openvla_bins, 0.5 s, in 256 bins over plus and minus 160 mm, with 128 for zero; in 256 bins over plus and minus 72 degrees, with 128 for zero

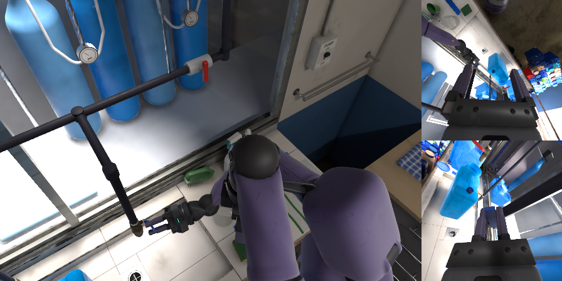R -172 252 908, -93 36 -6, -33 -91 -24, 15. L 58 134 556, 0 62 78, -19 77 -61, 68. Camera 2247, 0 -62 -78

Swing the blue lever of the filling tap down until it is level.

134 148 138 160 112 141 1 128 128 128 128 128 128 255
